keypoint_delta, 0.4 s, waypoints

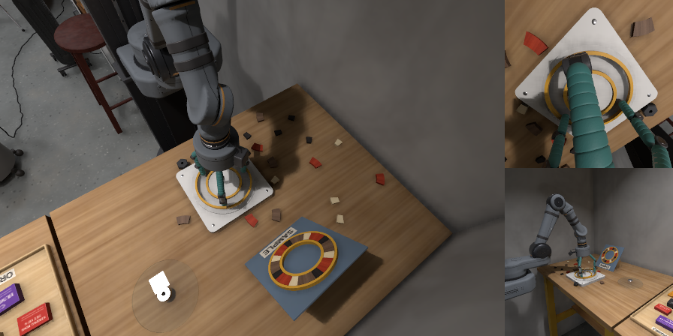R -67 652 291, 1 100 -8, -82 -4 -57, 126. Base. Camera 681, 2 89 46, 100 -2 0

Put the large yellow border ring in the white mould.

R501504502501498511494501505 B500500500
